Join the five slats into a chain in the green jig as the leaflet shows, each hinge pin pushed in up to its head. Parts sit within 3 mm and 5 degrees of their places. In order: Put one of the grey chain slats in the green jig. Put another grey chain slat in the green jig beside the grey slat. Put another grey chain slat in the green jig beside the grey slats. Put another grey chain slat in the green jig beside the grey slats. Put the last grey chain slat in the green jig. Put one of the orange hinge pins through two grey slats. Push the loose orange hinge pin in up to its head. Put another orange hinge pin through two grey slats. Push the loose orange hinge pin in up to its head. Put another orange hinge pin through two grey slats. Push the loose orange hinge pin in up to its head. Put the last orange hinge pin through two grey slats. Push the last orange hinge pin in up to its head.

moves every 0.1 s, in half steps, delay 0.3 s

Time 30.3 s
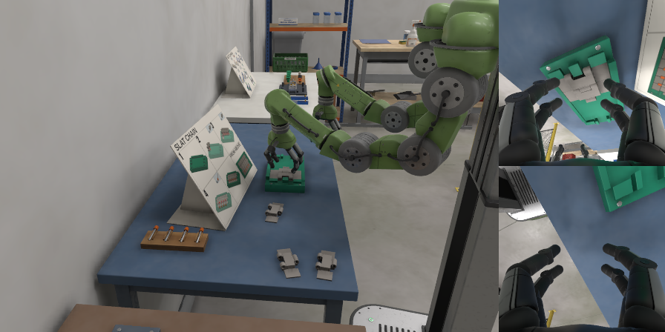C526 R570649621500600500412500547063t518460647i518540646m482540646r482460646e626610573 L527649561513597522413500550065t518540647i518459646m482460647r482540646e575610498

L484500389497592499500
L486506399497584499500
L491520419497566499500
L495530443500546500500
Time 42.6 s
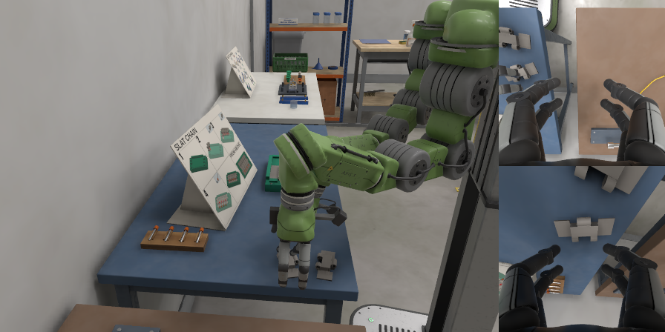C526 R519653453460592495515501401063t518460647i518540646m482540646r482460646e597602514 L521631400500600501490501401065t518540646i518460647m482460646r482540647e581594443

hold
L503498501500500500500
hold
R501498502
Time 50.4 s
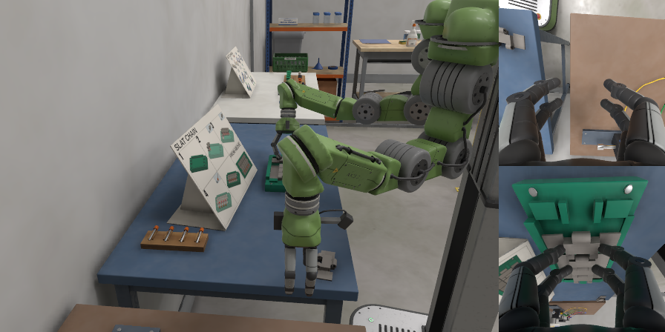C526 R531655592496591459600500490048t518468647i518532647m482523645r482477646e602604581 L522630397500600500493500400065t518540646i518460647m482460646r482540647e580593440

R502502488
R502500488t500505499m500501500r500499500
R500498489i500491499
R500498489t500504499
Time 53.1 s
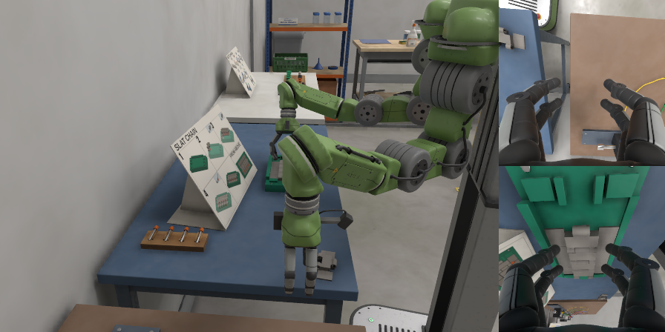C526 R530653586494591460599500487067t518460647i518544647m482540646r482460647e603605579 L522630397500600500493500400065t518540646i518460647m482460646r482540647e580593440

R521498377515542494500
R520500380514544492500
R520500380513544490500
R518500381511544491500
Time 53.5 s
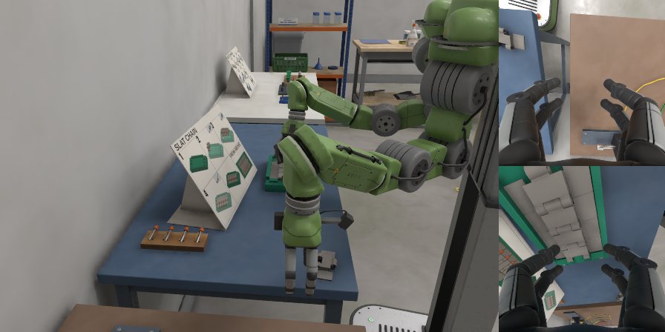C526 R533649567489595471594500465064t518460647i518540647m482540646r482460647e612610568 L522630397500600500493500400065t518540646i518460647m482460646r482540647e580593440

R518498381510544489500
R520498380510544487500
R520498380509542485500
R520498380507542486500
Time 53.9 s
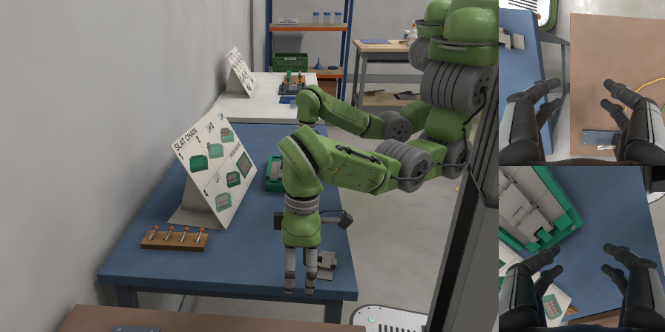C526 R537649537488598488575501433064t518460647i518540647m482540646r482460647e617614558 L522630397500600500493500400065t518540646i518460647m482460646r482540647e580593440

R518498381507544486500
R518498381506544484500
R518498381504542483500
R519498383502542484500
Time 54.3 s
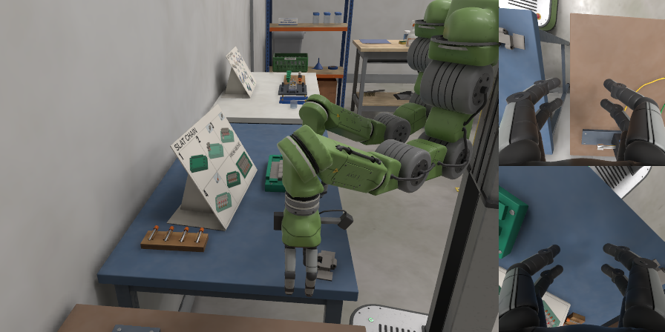C526 R541649514495600497553500415064t518460647i518540647m482540646r482460647e610612547 L522630397500600500493500400065t518540646i518460647m482460646r482540647e580593440

R519498385500544485500
R519498383499544483500
R517496384497544484500
R516498386495542485500
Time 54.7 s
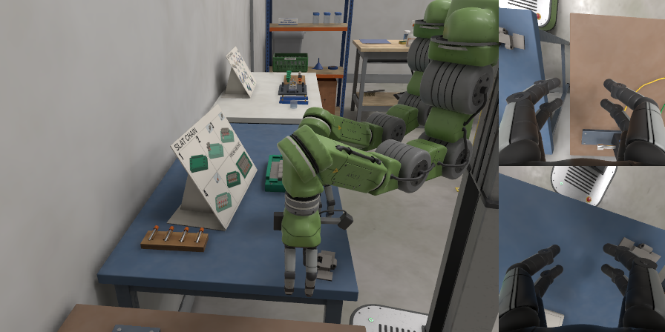C526 R545649485509600503518501402064t518460647i518540647m482540646r482460647e600607531 L522630397500600500493500400065t518540646i518460647m482460646r482540647e580593440

R516512401494538487500
R513524420493532490500
R507532456493518494500
R503530486
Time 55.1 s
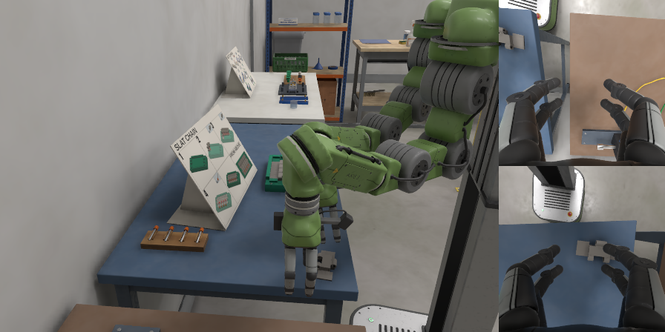C526 R549649459521598499486502401064t518460647i518540647m482540646r482460647e592601515 L522630396500600500493500400065t518540646i518460647m482460646r482540647e580593440

R501520502496502500500
R500508504
hold
R502500504
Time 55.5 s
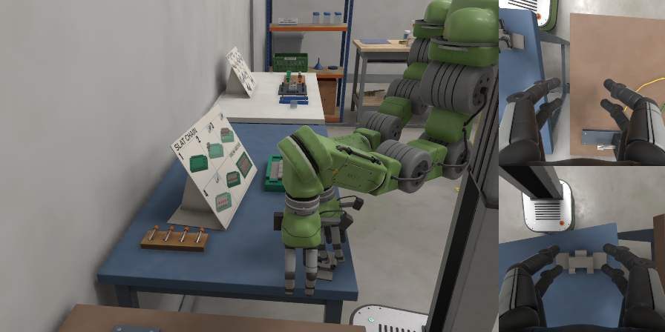C526 R551655450525597495475501403064t518460647i518540647m482540646r482460647e589598509 L522630396500600500493500400065t518540646i518460647m482460646r482540647e580593441

hold
hold
hold
hold
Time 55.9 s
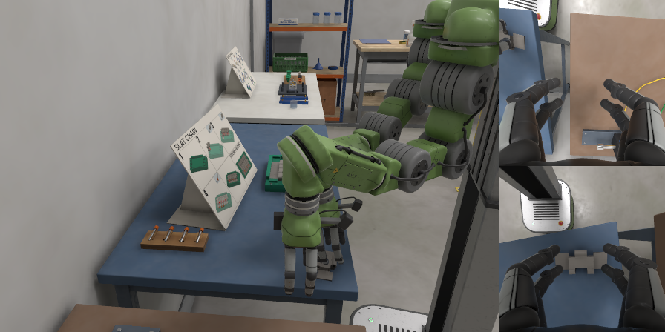C526 R551657450525597494475500403064t518460647i518540647m482540646r482460647e589599509 L522630397500600500493500400065t518540646i518460647m482460646r482540647e580593440

hold
R504498505
hold
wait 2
R504514505e500514500
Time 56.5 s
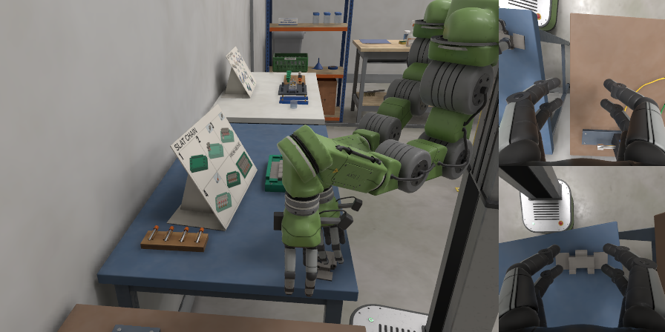C526 R551657450525597493475500403064t518460647i518540647m482540646r482460647e589599510 L522630397500600500493500400065t518540646i518460647m482460646r482540647e580593440

R505532507
R504538505
R503530503
R503520503
hold
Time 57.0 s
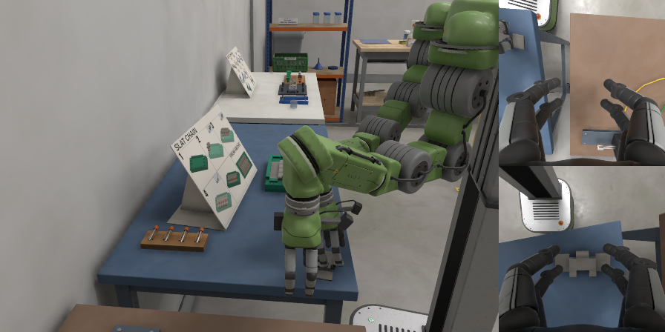C526 R551661451525597494475500403064t518460647i518540647m482540646r482460647e590602510 L522630397500600500493500400065t518540646i518460647m482460646r482540647e580594440

hold
R503500503t500503500i500497500m500497500r500503500
Rt500509500i500492500m500492500r500508500
Rt500501500i500498500m500498500r500502500
